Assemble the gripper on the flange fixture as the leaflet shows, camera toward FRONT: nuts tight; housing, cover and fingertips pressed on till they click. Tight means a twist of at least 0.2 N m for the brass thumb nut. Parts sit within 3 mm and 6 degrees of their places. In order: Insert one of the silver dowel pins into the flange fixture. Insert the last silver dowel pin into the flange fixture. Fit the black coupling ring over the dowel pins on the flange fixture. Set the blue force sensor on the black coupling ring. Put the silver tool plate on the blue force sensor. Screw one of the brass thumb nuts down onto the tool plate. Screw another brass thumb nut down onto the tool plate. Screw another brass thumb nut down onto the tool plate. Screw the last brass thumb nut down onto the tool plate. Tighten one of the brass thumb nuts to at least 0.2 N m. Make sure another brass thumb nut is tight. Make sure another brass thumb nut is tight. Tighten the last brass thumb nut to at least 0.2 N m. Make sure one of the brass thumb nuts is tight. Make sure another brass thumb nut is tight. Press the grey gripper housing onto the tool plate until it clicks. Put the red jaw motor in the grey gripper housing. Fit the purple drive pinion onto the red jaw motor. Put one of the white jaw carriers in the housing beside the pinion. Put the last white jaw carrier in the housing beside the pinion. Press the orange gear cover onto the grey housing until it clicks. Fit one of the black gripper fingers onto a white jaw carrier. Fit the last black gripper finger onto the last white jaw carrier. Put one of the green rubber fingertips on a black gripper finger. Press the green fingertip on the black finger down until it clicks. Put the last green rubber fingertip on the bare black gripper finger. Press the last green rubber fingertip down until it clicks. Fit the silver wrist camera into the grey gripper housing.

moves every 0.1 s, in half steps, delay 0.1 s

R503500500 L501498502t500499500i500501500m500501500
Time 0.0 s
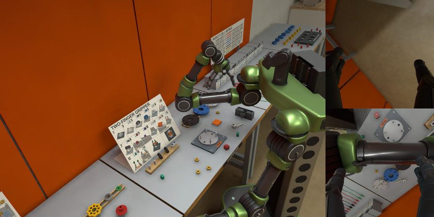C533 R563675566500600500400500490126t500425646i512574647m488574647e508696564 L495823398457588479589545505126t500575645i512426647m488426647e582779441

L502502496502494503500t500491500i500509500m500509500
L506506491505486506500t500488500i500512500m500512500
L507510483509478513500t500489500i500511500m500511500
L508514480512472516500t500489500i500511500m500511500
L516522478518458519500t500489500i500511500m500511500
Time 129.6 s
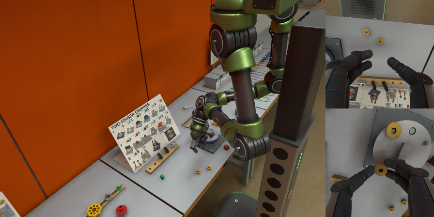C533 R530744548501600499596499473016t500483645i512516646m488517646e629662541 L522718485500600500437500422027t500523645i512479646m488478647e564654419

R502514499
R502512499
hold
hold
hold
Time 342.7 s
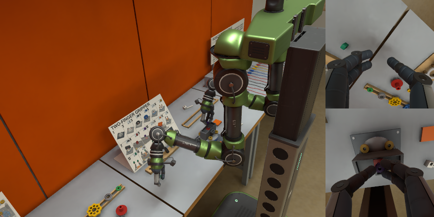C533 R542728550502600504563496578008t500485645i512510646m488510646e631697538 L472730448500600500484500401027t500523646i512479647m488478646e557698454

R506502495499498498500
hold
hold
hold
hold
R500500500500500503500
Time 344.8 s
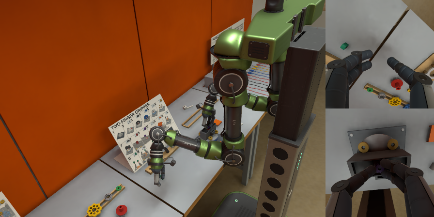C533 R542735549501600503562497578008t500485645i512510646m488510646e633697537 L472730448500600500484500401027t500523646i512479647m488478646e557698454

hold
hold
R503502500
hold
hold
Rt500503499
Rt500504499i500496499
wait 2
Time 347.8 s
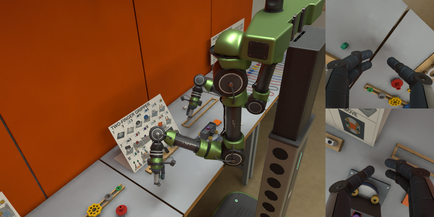C533 R511730576466593514504486599019t500482645i512518646m488517646e604696549 L472730448500600500484500401027t500523646i512479647m488478646e557698454

R441518609571396502500
R459516602571394492500
R473516594569394483500
R485514587565392476500
R494512582562392468500
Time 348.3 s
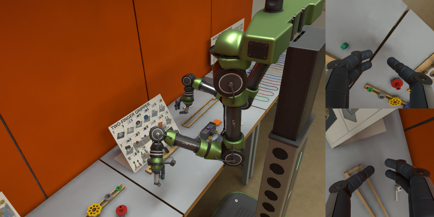C533 R500734598452584526442447562019t500482645i512518646m488517646e591693556 L472730448500600500484500401027t500523646i512479647m488478646e557698454

R503510574557390462500
R514510568550390454500
R523510561544390446500
R532512556538390441500
R543512550528390436500
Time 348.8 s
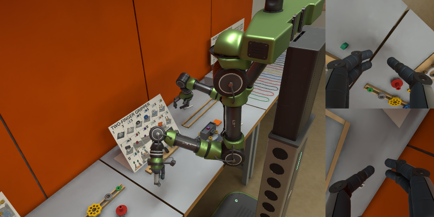C533 R501736612457588521410460484019t500482645i512518646m488517646e585690559 L472730448500600500484500401027t500523646i512479647m488478646e557698454

R556516544516390433500
R565520543506390434500
R568524543497386438500
R556528550495382450500
R534530565494378464500
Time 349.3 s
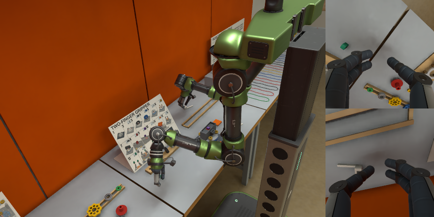C533 R512741621488599505441497419019t500482645i512518646m488517646e584689562 L472730448500600500484500401027t500523646i512479647m488478646e557698454

R510532576498376478500
R492532586500376490500
R481530585502384499500
R477528577501396502500
R481526562503418503500
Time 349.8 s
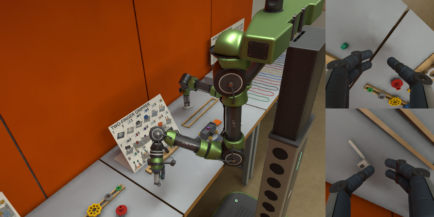C533 R513747636501600499520499402019t500482645i512518646m488517646e585687568 L472730448500600500484500401027t500523646i512479647m488478646e557698454

R485524545503440503500
R490520526501462504500
R496510514
hold
R500500500
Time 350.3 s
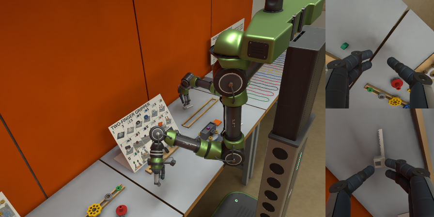C533 R510752644500600500552500415019t500482645i512518646m488517646e584686572 L472730448500600500484500401027t500523646i512479647m488478646e557698454

hold
hold
R502514499t500494501i500505501m500506501
R503530497500498500500t500489500i500510500m500511500
R503540497
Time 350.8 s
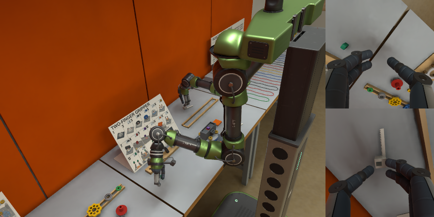C533 R510754644500600500552500415028t500477645i512521647m488522647e584686572 L472730448500600500484500401027t500523646i512479647m488478646e557698454

R502540499t500494500
R502528499i500503500
hold
hold
hold
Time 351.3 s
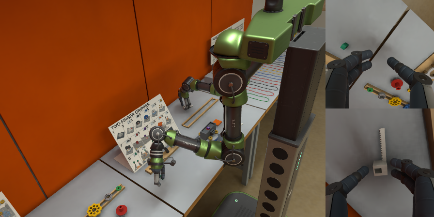C533 R510759643500600500553500415040t500471645i512528646m488528646e584685573 L472730448500600500484500401027t500523646i512479647m488478646e557698454

hold
Rt500505500i500495500m500496500
hold
Rm500496500
Rt500505500i500495500m500496500
Rt500505500i500496500m500496500
Ri500496500m500496500
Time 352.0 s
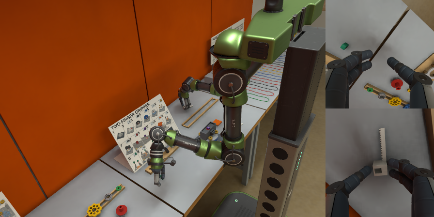C533 R510759643500600500553500415029t500477645i512522646m488523646e584685573 L472730448500600500484500401027t500523646i512479647m488478646e557698454

Rt500505500i500495500m500496500
Rt500505500m500496500
Rt500499500i500501500m500496500
Rt500502499i500498499m500499500
Rt500506498i500495498m500497499
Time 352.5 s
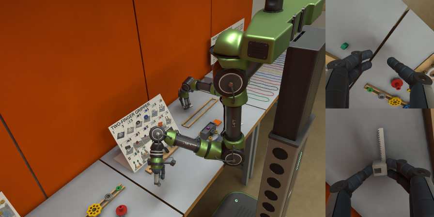C533 R510759643500600500553500415023t500479646i512520647m488520647e584685573 L472730448500600500484500401027t500523646i512479647m488478646e557698454

Rt500510497i500492498m500496499
Rm500495498
Rt500509497m500494498
Ri500492498
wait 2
R502494499
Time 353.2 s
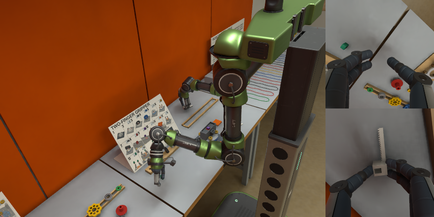C533 R510759643500600500553500415021t500482645i512519647m488520646e584685573 L472730448500600500484500401027t500523646i512479647m488478646e557698454

R503488497
R514474489
R530460476
R548450461
R561448451
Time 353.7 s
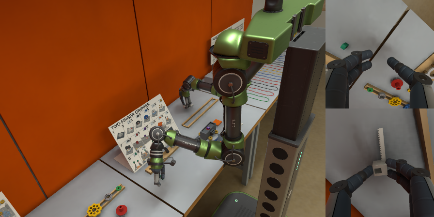C533 R514754641500600500553500415021t500482645i512519647m488520646e588688569 L472730448500600500484500401027t500523646i512479647m488478646e557698454

R558456454
R547468462
R529482479
hold
hold
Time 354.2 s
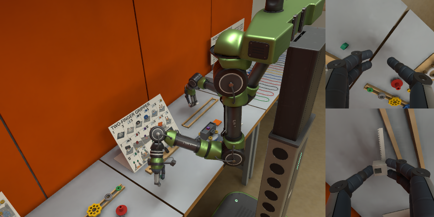C533 R522748634499600500553500415021t500482645i512519647m488520646e596693562 L472730448500600500484500401027t500523646i512479647m488478646e557698454

hold
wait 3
R502498499 L502498499
R502490499e498492501 L502492499e497494500
R502478499e498480501 L502480499e497480500
R502462499e498462501 L502462499e497464500
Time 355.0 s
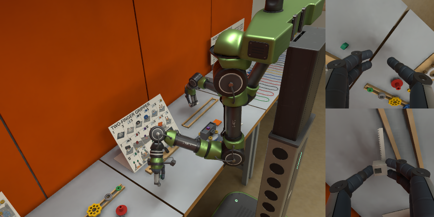C533 R522747634500600500553500415021t500482645i512519647m488520646e596692562 L472730448500600500484500401027t500523646i512479647m488478646e557697454

R502446499e498450501 L502446499e497452500
R502432499e498444501 L502432499e494446499
R502434499e498444501 L502434499e496444501
R502438499e498444501 L502438499e496444501
R502442499e498444501 L502444499e497444500
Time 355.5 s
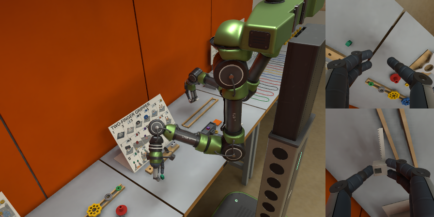C533 R522736634500600500553500415021t500482645i512519647m488520646e596682562 L472718448500600500484500401027t500523646i512479647m488478646e557687454

R502442499e498444501 L502444499e497444500
R502442499e498444501 L502444499e497444500
R502442499e498444501 L503442500e497444500
R502444499e498444501 L503442500e497444500
R502444499e498444501 L503444500e497444500
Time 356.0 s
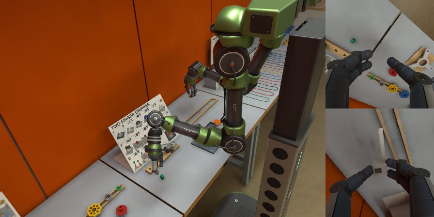C533 R522725634500600500553500415021t500482645i512519647m488520646e596671562 L472707448500600500484500401027t500523646i512479647m488478646e557675454

R502444499e498444501 L502446499e498444501
R503444500e498444501 L502446499e498444501
R503450500e498444501 L502450499e500444500
R503462500e498450501 L502462499e502450499
R502478499
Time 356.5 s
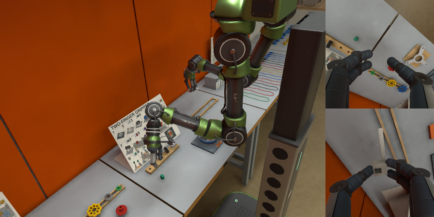C533 R522715634500600500553500415021t500482645i512519647m488520646e596660562 L472697448500600500484500401027t500523646i512479647m488478646e557665454

hold
hold
hold
B500499500
B502492500
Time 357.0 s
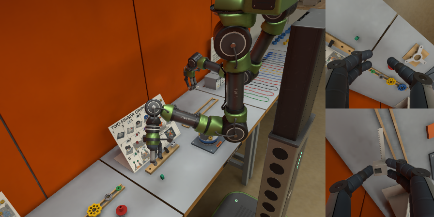C533 R522713634500600500553500415021t500482645i512519647m488520646e596658562 L472695448500600500484500401027t500523646i512479647m488478646e557663454

B505481500
B508468501
B510456501
B513446501
L508494507 B515440501
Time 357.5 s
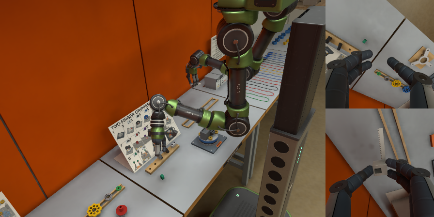C533 R529713650500600500553500415021t500482645i512519647m488520646e604658578 L479695464500600501485501401027t500523646i512479647m488478646e565663471

B516437501
B515437501
B514440501
B513447501
B511455501
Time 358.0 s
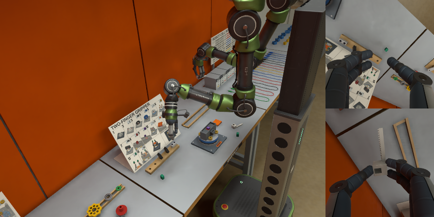C533 R543713680500600499554500416021t500482645i512519647m488520646e617658607 L494695493500600500485500401027t500523646i512479647m488478646e579663500

B508466501
B505478501
hold
hold
hold
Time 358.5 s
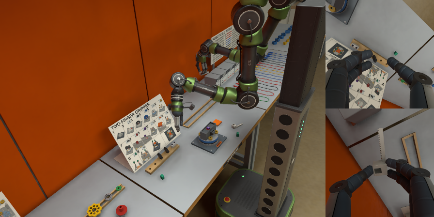C533 R547713689500600499554500416021t500482645i512519647m488520646e621658616 L498695502500600500485500401027t500523646i512479647m488478646e583663509

hold
hold
Rt500507498i500492497m500493498
hold
hold
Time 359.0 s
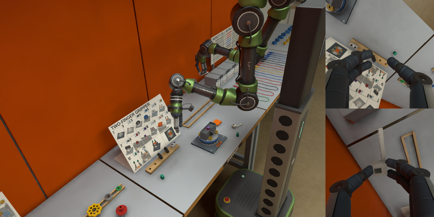C533 R546713688500600500554500416021t500481645i512519647m488519646e621658616 L498695502500600500485500401027t500523646i512479647m488478646e583663509

hold
hold
R501498482500510500500
R502500460500524500500
R502504425500546500500
